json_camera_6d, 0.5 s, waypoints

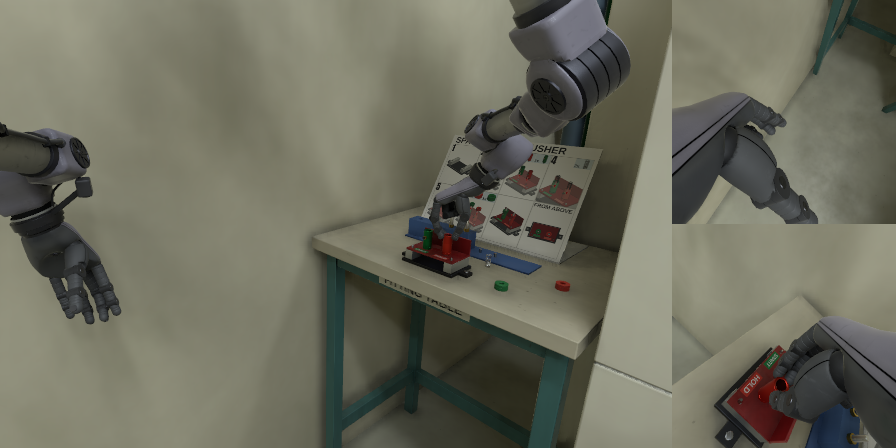R 256 22 955, -1 96 29, -82 -17 55, 14, tips 14 32 124, 22 61 125, 5 61 125, -12 41 57, -27 39 53. L -366 128 635, 39 90 -20, 13 -27 -96, 96, tips 15 12 123, 26 -105 124, 5 -106 125, -16 -106 122, -40 -102 103. Base. Camera 1253, 1 -95 -30
{"right": {"position": [0.256, 0.022, 0.955], "rotation": [-0.575, 0.228, -0.785, -0.818, -0.173, 0.549], "gripper": 0.014, "thumb": [0.014, 0.032, 0.124], "index": [0.022, 0.061, 0.125], "middle": [0.005, 0.061, 0.125], "ring": [-0.012, 0.041, 0.057], "little": [-0.027, 0.039, 0.053]}, "left": {"position": [-0.366, 0.128, 0.635], "rotation": [0.912, -0.348, 0.217, 0.126, -0.266, -0.956], "gripper": 0.096, "thumb": [0.015, 0.012, 0.123], "index": [0.026, -0.105, 0.124], "middle": [0.005, -0.106, 0.125], "ring": [-0.016, -0.106, 0.122], "little": [-0.040, -0.102, 0.103]}, "base": [0.000, 0.000, 0.000]}

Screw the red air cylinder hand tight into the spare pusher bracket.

{"right": {"position": [0.255, 0.022, 0.956], "rotation": [-1.000, -0.023, 0.020, 0.026, -0.304, 0.952], "gripper": 0.000, "thumb": [0.016, 0.046, 0.120], "index": [0.021, 0.054, 0.123], "middle": [0.005, 0.055, 0.123], "ring": [-0.012, 0.042, 0.056], "little": [-0.027, 0.039, 0.052]}, "left": {"position": [-0.366, 0.128, 0.635], "rotation": [0.912, -0.348, 0.217, 0.126, -0.265, -0.956], "gripper": 0.096, "thumb": [0.015, 0.012, 0.123], "index": [0.026, -0.105, 0.124], "middle": [0.005, -0.106, 0.125], "ring": [-0.016, -0.106, 0.122], "little": [-0.040, -0.102, 0.103]}, "base": [0.000, 0.000, 0.000]}
